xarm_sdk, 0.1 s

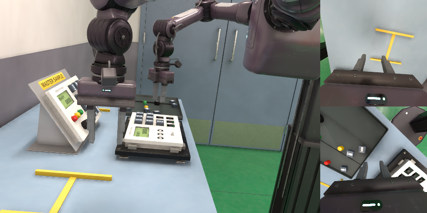R 431 -212 96, 0 0 -100, -79 62 0, 35. L 445 383 150, 0 0 -100, 97 26 0, 46. Base. Camera 263 893 378, 14 -95 -27, -98 -17 9
right.set_servo_cartesian([431.4, -212.0, 96.4, 179.8, 0.0, -128.2])
right.set_gripper_position(269)
left.set_servo_cartesian([444.6, 383.0, 149.8, -179.9, 0.0, 105.2])
left.set_gripper_position(358)
base.move(0.0, 0.0, 0.0)

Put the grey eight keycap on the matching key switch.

right.set_servo_cartesian([438.6, -249.7, 82.8, 180.2, 0.1, -136.2])
left.set_servo_cartesian([444.7, 382.2, 150.3, -179.9, 0.0, 105.2])
base.move(-0.1, -0.1, 0.0)
